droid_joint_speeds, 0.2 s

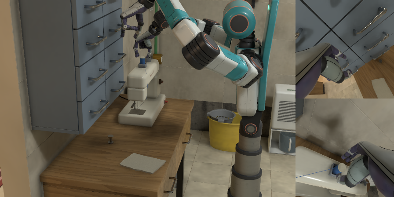R joints 101 55 -80 106 -115 87 -118, 576 -246 336, 0 0 -100, 97 -23 0, 45, tips 15 17 122, 24 78 123, 6 78 123, -8 31 78, -19 33 71. L joints 137 58 -88 96 95 -96 39, 483 278 556, 0 -1 -100, -100 1 0, 10, tips 16 -34 122, 21 -88 123, 6 -30 87, -8 -24 87, -19 -29 83. Torso joints 397. Camera 34 1845 905, 22 -91 -35, -97 -24 0

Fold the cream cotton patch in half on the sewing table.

[0.11, 0.00, 0.11, 0.15, 0.14, 0.15, 0.14, 0.51, 0.000, 0.000, 0.000, 0.000, 0.000, 0.000, 0.000, 0.000, 0.000, 0.000, 0.000, 0.000, 0.000, 0.000, 0.000, -0.21, 0.29, -0.06, 0.39, 0.01, 0.28, 0.11, 0.91, 0.000, 0.000, 0.000, 0.000, 0.000, 0.000, 0.000, 0.000, 0.000, 0.001, 0.002, -0.014, 0.001, 0.003, -0.010, 0.008]
